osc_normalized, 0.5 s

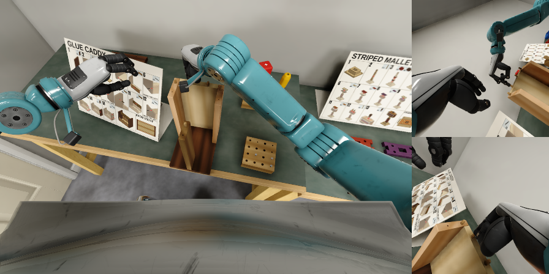R 506 49 1089, 21 18 -96, 88 39 27, 0, tips 21 45 80, 17 48 125, 6 44 74. L 434 193 1153, 64 -42 -65, -33 62 -72, 21, tips 15 -29 124, 21 -65 126, 4 -65 126. Base. Head 0 62. Camera 92 -1 1479, 47 0 -88, 0 -100 0

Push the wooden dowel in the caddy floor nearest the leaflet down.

[-0.003, 0.005, 0.093, 0.000, 0.000, 0.000, 1.00, 0.000, 0.000, 0.000, 0.000, 0.000, 0.000, 0.000, 0.000, 0.000, 0.000, 0.000, 0.000, 0.000, 0.000, 0.000, 0.56, 0.000, 0.000, 0.000, 0.000, 0.000, 0.000, 0.000, 0.000, 0.000, 0.000, 0.000, 0.000, 0.000, 0.000]
